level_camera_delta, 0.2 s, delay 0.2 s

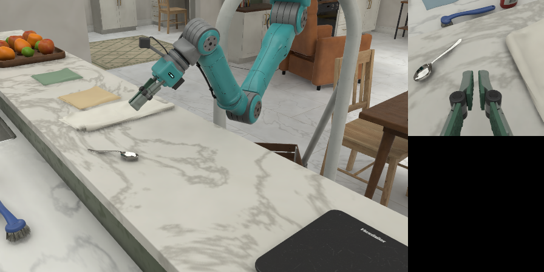R -170 337 885, -70 65 -29, -38 1 93, 7. Camera 1479, 0 44 90, 100 0 0

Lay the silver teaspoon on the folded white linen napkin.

R489506433501538501524
